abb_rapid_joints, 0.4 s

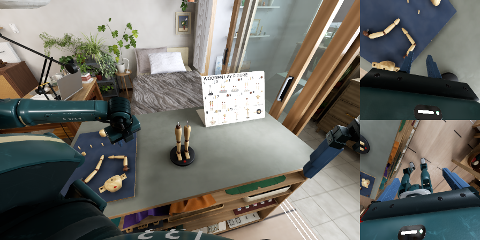R joints 94 37 -60 121 -69 115 -90, 326 -133 363, 0 0 -100, 0 -100 0, 110. L joints 85 92 -99 130 -120 86 115, 327 441 148, 14 35 -93, 95 -30 3, 34. Torso joints 490. Base. Head 31 38. Camera 103 45 570, 67 41 -62, 52 -86 0
T_ROB_R: MoveAbsJ [94.4,36.9,-60.1,120.8,-68.6,115.3,-90.2], vmax, fine, tool0;
T_ROB_R: g_MoveTo 110.0;
T_ROB_L: MoveAbsJ [84.7,91.9,-99.2,130.5,-120.3,86.4,115.2], vmax, fine, tool0;
T_ROB_L: g_MoveTo 34.5;
Set_torso [490.4];
Set_base [0.0,0.0,0.0];
Set_head [31.2,38.4];

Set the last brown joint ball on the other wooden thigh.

T_ROB_R: MoveAbsJ [94.0,36.8,-59.7,121.0,-68.9,115.6,-90.0], vmax, fine, tool0;
T_ROB_L: MoveAbsJ [84.3,105.9,-109.3,133.0,-126.0,82.2,123.7], vmax, fine, tool0;
Set_torso [491.5];
Set_base [0.0,0.1,0.0];
